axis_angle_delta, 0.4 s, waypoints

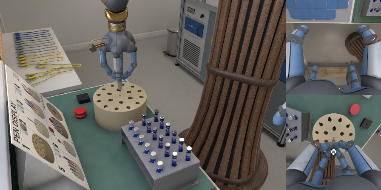R 534 -357 1004, 0 0 -100, -87 -49 0, 12, tips 0 -15 179, 16 0 178, 0 16 178, -16 0 178. L 701 293 1149, 0 0 -100, 20 -98 0, 195, tips 0 110 179, 110 0 179, 0 -110 179, -110 0 179. Camera 1229 142 1482, -72 -41 -56, -50 87 1

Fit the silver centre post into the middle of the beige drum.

right position: -0.1 0.0 -1.0; gripper: 0.0; thumb: 0.0 1.2 -0.6; index: -1.5 -0.1 -0.9; middle: 0.0 -1.7 -1.0; ring: 1.5 0.1 -0.9
left position: 0.0 0.0 0.0
